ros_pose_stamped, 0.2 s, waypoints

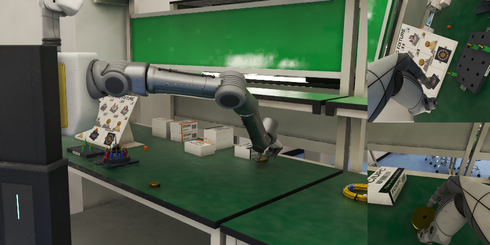R 593 -693 36, 33 41 -85, 77 -63 0, 33, tips 13 14 134, 17 79 135, 7 49 67, -11 47 60. L 559 299 181, 44 26 -86, -64 76 -9, 10, tips 15 -32 134, 17 -70 135, 7 -47 80, -11 -44 71. Base. Camera -1227 -861 515, 94 28 -18, 28 -96 0
right_pose: {position: {x: 0.5927, y: -0.6926, z: 0.0361}, orientation: {x: -0.869, y: -0.413, z: -0.247, w: 0.116}}
right_gripper: {position: 0.0334}
right_thumb: {thumb_x: 0.0126, thumb_y: 0.0142, thumb_z: 0.1340}
right_index: {index_x: 0.0172, index_y: 0.0788, index_z: 0.1354}
right_middle: {middle_x: 0.0070, middle_y: 0.0488, middle_z: 0.0675}
right_ring: {ring_x: -0.0106, ring_y: 0.0466, ring_z: 0.0605}
left_pose: {position: {x: 0.5586, y: 0.2995, z: 0.1806}, orientation: {x: -0.340, y: 0.902, z: 0.048, w: 0.260}}
left_gripper: {position: 0.0104}
left_thumb: {thumb_x: 0.0154, thumb_y: -0.0318, thumb_z: 0.1344}
left_index: {index_x: 0.0165, index_y: -0.0699, index_z: 0.1352}
left_middle: {middle_x: 0.0071, middle_y: -0.0469, middle_z: 0.0796}
left_ring: {ring_x: -0.0106, ring_y: -0.0437, ring_z: 0.0709}
base: {forward: 0.0000, left: 0.0000, turn_left: 0.000}

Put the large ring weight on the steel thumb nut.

right_pose: {position: {x: 0.5835, y: -0.6507, z: 0.0477}, orientation: {x: -0.840, y: -0.469, z: -0.239, w: 0.133}}
right_gripper: {position: 0.0187}
right_thumb: {thumb_x: 0.0144, thumb_y: 0.0405, thumb_z: 0.1297}
right_index: {index_x: 0.0196, index_y: 0.0558, index_z: 0.1293}
right_middle: {middle_x: 0.0071, middle_y: 0.0479, middle_z: 0.0681}
left_pose: {position: {x: 0.5583, y: 0.2997, z: 0.1805}, orientation: {x: -0.340, y: 0.903, z: 0.048, w: 0.259}}
left_gripper: {position: 0.0103}
left_thumb: {thumb_x: 0.0157, thumb_y: -0.0318, thumb_z: 0.1344}
left_index: {index_x: 0.0162, index_y: -0.0699, index_z: 0.1351}
left_middle: {middle_x: 0.0071, middle_y: -0.0470, middle_z: 0.0798}
left_ring: {ring_x: -0.0106, ring_y: -0.0437, ring_z: 0.0710}
base: {forward: -0.0001, left: -0.0001, turn_left: 0.000}
